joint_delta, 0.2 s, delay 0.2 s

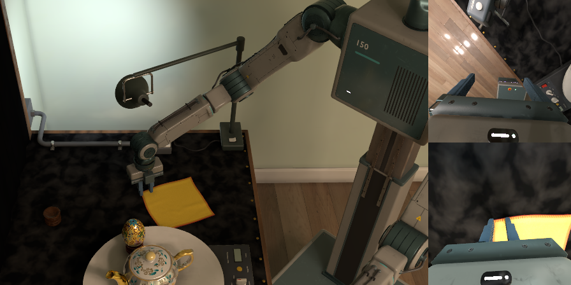R joints 4 35 63 37 -73 -83, 441 -583 14, 0 0 -100, -93 38 0, 25. L joints 43 0 59 0 -102 0, 724 239 237, 0 0 -100, 0 -100 0, 110. Torso joints 937. Camera 1374 432 1543, -57 -45 -69, -66 75 6

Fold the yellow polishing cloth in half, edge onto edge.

R492500504501507501493 L501499498499500500500
